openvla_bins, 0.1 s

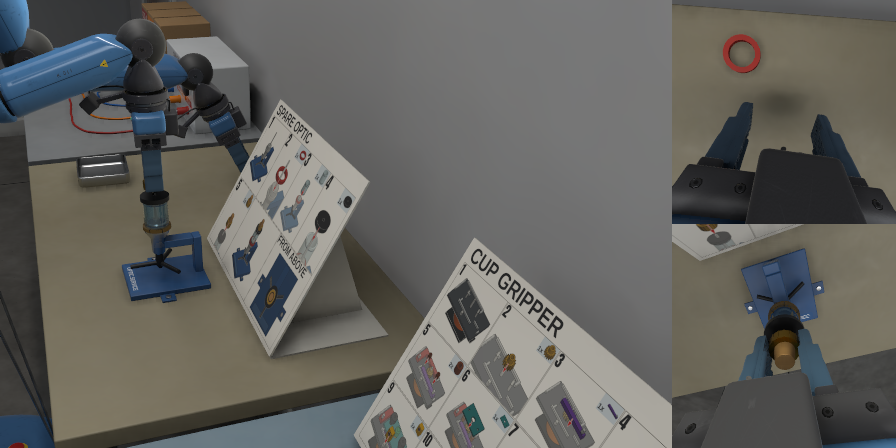R -300 -73 1356, -1 91 42, 26 41 -87, 31. L -200 -134 1786, 40 79 47, 22 42 -88, 64. Base. Camera 702, 2 -91 -42

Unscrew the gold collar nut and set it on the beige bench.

128 128 127 128 128 128 54 128 128 128 128 128 128 174 128 128 128
